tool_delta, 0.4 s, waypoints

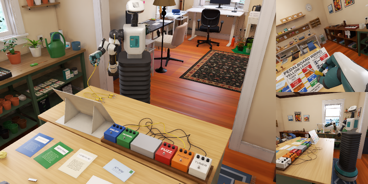R -330 685 1696, 21 54 -82, -96 -2 -26, 3, tips 16 33 124, 16 57 126, 7 44 64, -10 42 56, -22 41 51. Base. Camera 1051, 0 48 88, 100 0 0

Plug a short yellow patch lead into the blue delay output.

R557499474487512511497t501508498i501492498m500500500r500500501l501500501 B500500500
